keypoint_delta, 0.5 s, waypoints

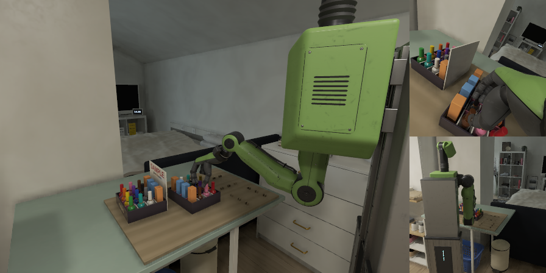R -21 371 817, -21 97 -11, -71 -7 70, 31, tips 15 24 124, 24 70 125, 6 70 125, -10 41 66. Base. Camera 1310, 0 22 98, 100 0 0

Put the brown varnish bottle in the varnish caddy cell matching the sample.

R494442532487507508464485542t500490500i500510500m500510500r500500500 B500500500
